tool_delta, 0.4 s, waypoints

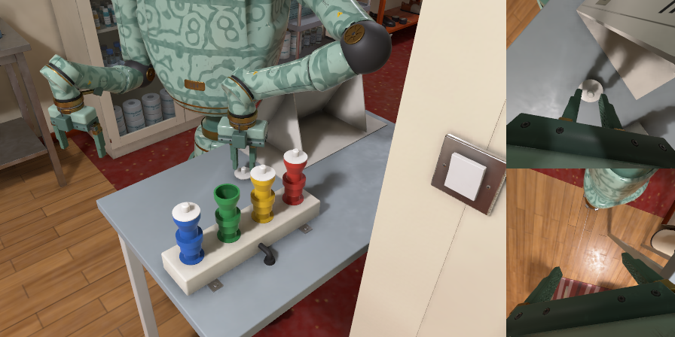R -454 642 960, 0 100 0, 94 0 -35, 110. L -26 639 878, 0 100 0, 98 0 -20, 32. Base. Camera 675, 0 60 80, 100 1 0

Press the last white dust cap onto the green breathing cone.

R500500500 L500500509500500501500 B500500500
